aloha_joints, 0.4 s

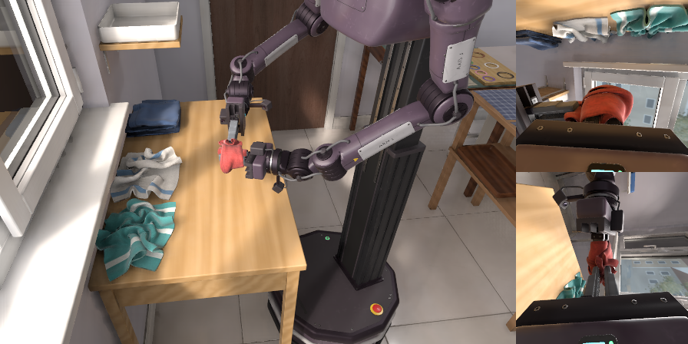R joints -19 25 -9 90 -50 19 -93, 378 -78 973, 44 87 -21, 10 18 98, 8. L joints -24 -4 -13 82 -27 20 155, 412 -39 957, 80 -60 -8, 60 79 7, 8. Torso joints 943. Base. Camera 633 753 1577, -29 -72 -64, -93 37 0
[-0.413, -0.061, -0.231, 1.433, -0.466, 0.341, 2.703, 0.07, -0.324, 0.442, -0.160, 1.577, -0.872, 0.325, -1.629, 0.07, 0.943, 0.000, 0.000, 0.000]

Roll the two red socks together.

[-0.407, -0.039, -0.257, 1.434, -0.439, 0.349, 2.611, 0.08, -0.364, 0.442, -0.148, 1.654, -0.855, 0.271, -1.605, 0.07, 0.943, 0.000, 0.000, 0.000]
